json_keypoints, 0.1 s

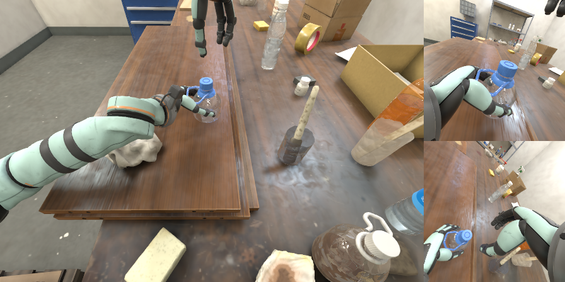R 629 -9 238, 0 0 -100, 80 -59 0, 46, tips 12 10 104, 18 69 105, 4 69 105. L 646 5 86, 24 -83 -50, -96 -27 0, 62, tips 13 -2 105, 17 -77 106, 4 -78 105. Camera 276 0 384, 64 -2 -77, -2 -100 1
{"right": {"points": [629.0, -8.6, 357.7, 602.2, 10.5, 237.7, 655.4, -28.8, 237.8], "thumb": [12.2, 9.9, 104.0], "index": [17.7, 68.6, 105.2], "middle": [3.9, 68.6, 105.3]}, "left": {"points": [617.5, 105.4, 145.5, 606.2, -5.9, 85.7, 685.4, 16.6, 85.4], "thumb": [13.5, -2.3, 104.8], "index": [17.4, -76.6, 105.5], "middle": [3.6, -77.8, 105.4]}}

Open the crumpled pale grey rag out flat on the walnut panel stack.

{"right": {"points": [627.1, -10.3, 362.5, 599.5, 7.6, 242.5, 654.2, -29.3, 242.5], "thumb": [12.4, 9.9, 104.0], "index": [17.8, 68.5, 105.2]}, "left": {"points": [617.4, 104.9, 149.5, 613.2, -4.3, 89.5, 678.2, 14.3, 89.4], "thumb": [15.3, -39.2, 98.8], "index": [16.3, -51.9, 103.5], "middle": [3.3, -65.6, 104.2]}}
